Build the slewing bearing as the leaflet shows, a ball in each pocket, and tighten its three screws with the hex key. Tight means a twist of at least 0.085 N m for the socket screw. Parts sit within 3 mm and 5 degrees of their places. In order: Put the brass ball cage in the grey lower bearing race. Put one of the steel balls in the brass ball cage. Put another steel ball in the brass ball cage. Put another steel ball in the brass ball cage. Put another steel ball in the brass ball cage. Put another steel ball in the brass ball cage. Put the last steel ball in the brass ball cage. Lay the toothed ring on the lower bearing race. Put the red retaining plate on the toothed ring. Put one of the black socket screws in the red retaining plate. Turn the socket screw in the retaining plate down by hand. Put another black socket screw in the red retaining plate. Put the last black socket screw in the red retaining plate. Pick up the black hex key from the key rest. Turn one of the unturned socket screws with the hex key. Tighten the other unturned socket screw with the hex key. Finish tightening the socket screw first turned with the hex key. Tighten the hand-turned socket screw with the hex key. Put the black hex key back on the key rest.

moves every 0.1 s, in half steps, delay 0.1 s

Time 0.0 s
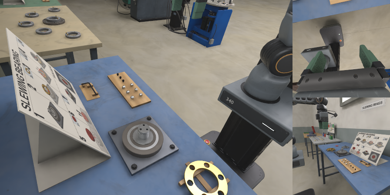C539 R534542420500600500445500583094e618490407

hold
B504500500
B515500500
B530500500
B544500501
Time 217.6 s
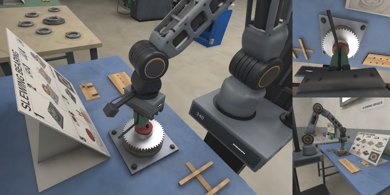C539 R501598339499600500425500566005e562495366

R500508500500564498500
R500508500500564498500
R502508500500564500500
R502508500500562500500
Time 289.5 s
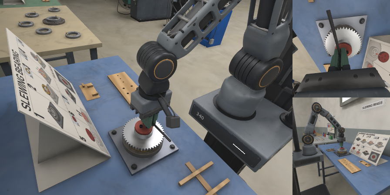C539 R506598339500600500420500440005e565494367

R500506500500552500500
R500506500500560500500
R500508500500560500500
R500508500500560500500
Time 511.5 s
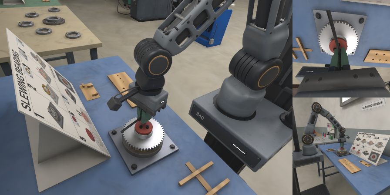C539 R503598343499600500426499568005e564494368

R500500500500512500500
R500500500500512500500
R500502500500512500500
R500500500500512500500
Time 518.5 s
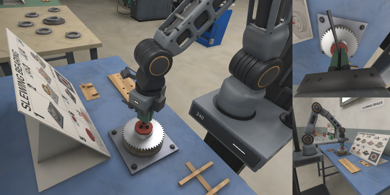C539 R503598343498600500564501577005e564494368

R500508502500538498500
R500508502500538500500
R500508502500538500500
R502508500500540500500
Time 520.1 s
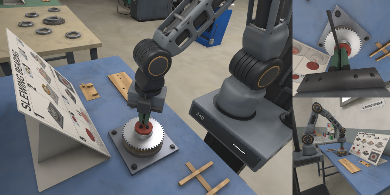C539 R503598343500600501597501476005e563494368

R502502502500528500500
R502498502500510498500
R502498500502496498500
R502498500502492500500
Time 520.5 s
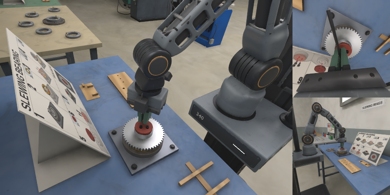C539 R503598343500600501591500459005e564494368

R502496502500492500500
R500494500
R500494500
R500494500
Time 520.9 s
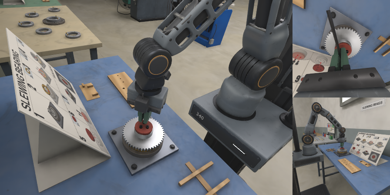C539 R503598343500600501593501463005e564494368

hold
hold
hold
R500500500
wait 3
R500500500500480500500
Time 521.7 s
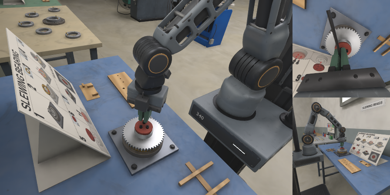C539 R503597343500600501593500463005e564494368

R500500500500446500500
R500500500500422500500
R500500500500414500500
R500500500502412500500
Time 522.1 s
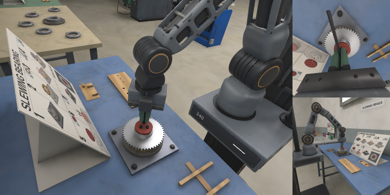C539 R503597343500600501600500495005e565494368

R500500500502412500500
R500500500500412500500
R500500500500412498500
R500500502500412500500
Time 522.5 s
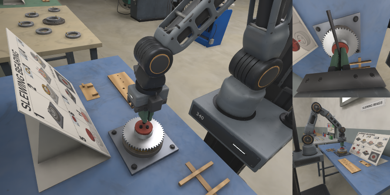C539 R503597343499600501583501555005e565494368

R500500500500412500500
R500500500500410500500
R498500500500410500500
R498500500500412500500
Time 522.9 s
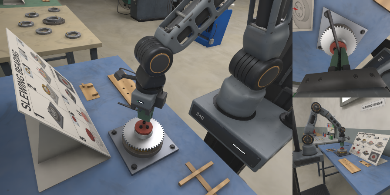C539 R503597343499600500533500594005e565494368

R500498500500412500500
R500500500502412500500
R500500500502412500500
R500500500500412500500
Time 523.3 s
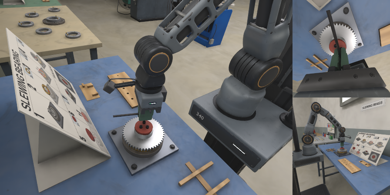C539 R503597343499600500470500595005e565494368

R502500500500412500500
R502500500500412500500
R500498498500412500500
R498498498500430500500
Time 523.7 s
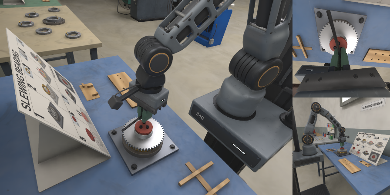C539 R503597343499600499419500559005e565494369

R500500500500464500500
hold
hold
hold
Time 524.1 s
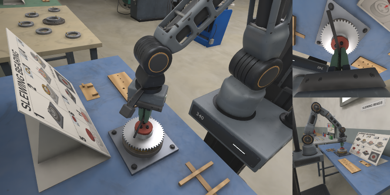C539 R503597343499600499405500530005e565494368

hold
hold
hold
R498500500
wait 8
R500502500
R500504500
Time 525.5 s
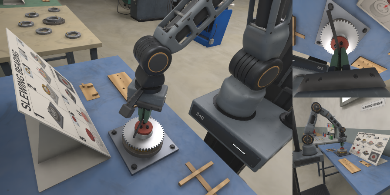C539 R503597343499600499405500531005e565494368

R500506500
R500506500
R500504500
R500504500
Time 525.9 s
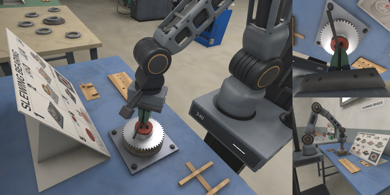C539 R503598343499600499405500531005e564494368

R500504500
R500504500
R500506502
hold
R500504502
R500504500
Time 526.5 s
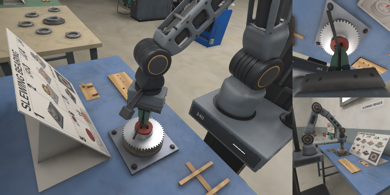C539 R503598343499600499405500530005e564494368

R500506500
hold
R500508500
R500508500500512500500
R500508500500532500500
R500506500500548500500
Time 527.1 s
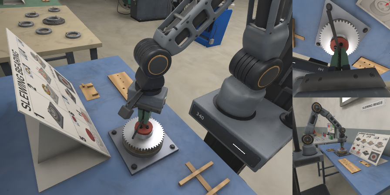C539 R503598343499600499407500536005e564494368

R500506500500556498500
R500508500500556498500
R502508500500556500500
R500508500500556500500
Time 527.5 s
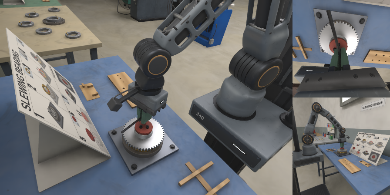C539 R503598343499600499427500569005e564494368

R502506500500556500500
R500508500500556498500
R500508500500556500500
R500506500500556500500
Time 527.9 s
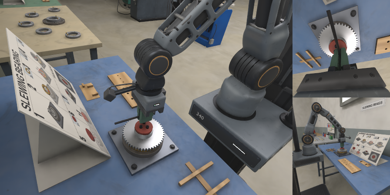C539 R503598343499600500460500592005e564494368

R500508500500556500500
R500508500500556498500
R500506500500556498500
R502506500500556500500
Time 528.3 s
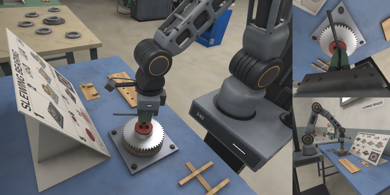C539 R503598343499600500499500600005e564494368

R500508500500556500500
R502508500500556500500
R500508500500556500500
R500508502500556500500
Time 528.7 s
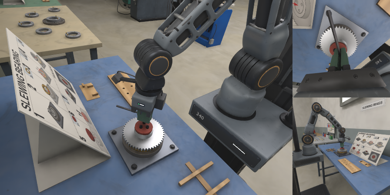C539 R503598343498600501538500592005e564494368

R500506500500556500500
R500508500500556500500
R500508500500556500500
R500508500500556500500
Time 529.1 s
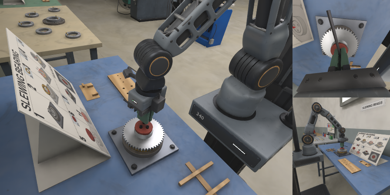C539 R503598343498600501571500570005e564494368

R500506500500556500500
R500508500500556500500
R500508502498556500500
R500508500500556500500
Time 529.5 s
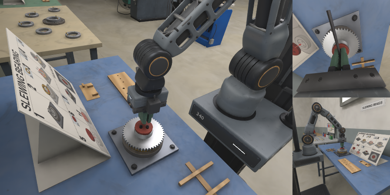C539 R503598343499600501593500537005e564494368

R502508500500556500500
R502506500500556500500
R502508500500556500500
R500508500500556498500
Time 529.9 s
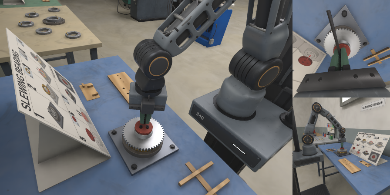C539 R503598343499600501600501497005e564494368

R500508500500556498500
R500502500500542500500
R500498502500516500500
R500498500500498500500
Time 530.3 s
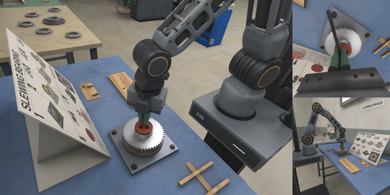C539 R503598343500600501594501465005e563494368

R500498500500492500500
R500496500500492500500
hold
R500494502
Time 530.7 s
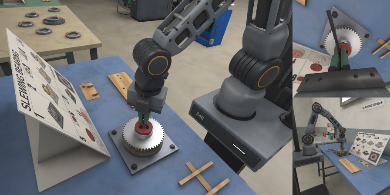C539 R503598343500600501595500470005e564494368

R500494500
R500494500
hold
hold
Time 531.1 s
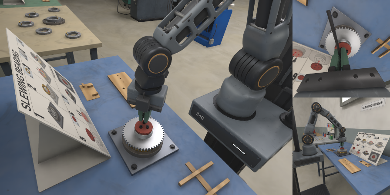C539 R503597344500600501595500470005e564494368

hold
R500500500500494500500
R500500500500486500500
R500500500500476500500
R500500500500468500500
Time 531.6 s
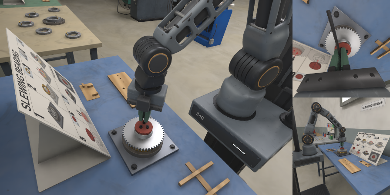C539 R503597344500600501597500476005e564494368

R500498500500462500500
R500498500500460500500
R500498500500458500500
R500500500500458500500
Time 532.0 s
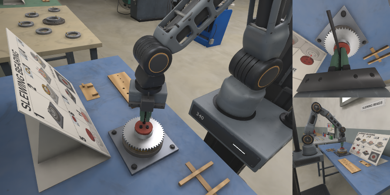C539 R503596344500600501600500504005e565494368

R500500498500460498500
R500498498500460498500
R500498500500460500500
R500498500500460500500
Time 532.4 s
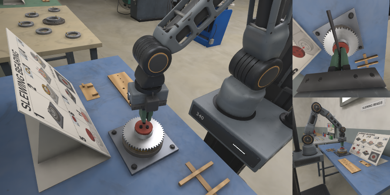C539 R503596343500600501594500533005e565494368

R500500500500460500500
R500500500500460500500
R500500500498460500500
R500500500498458500500
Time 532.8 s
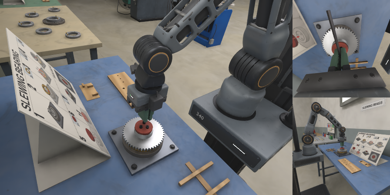C539 R503596343500600501581500559005e565494368

R500500500500458500500
R500500500500460500500
R500498500500460500500
R500500500500460500500
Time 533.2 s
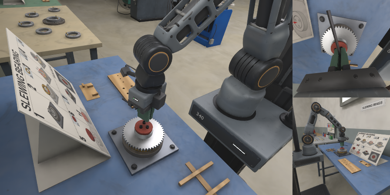C539 R503596343500600500559500581005e565494368

R500500500500460500500
R500500500500460500500
R500500500500460500500
R500500500500460500500
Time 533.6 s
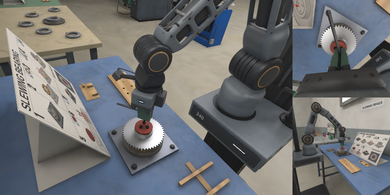C539 R503596343500600500533500594005e565494368

R500500500500460500500
R500500500500458500500
R500500500500458500500
R500500500500460500500
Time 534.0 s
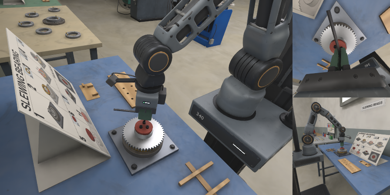C539 R503596343500600500503500600005e565494368

R498500500500460500500
R498500502500460500500
R500500500502460500500
R500500500502460500500
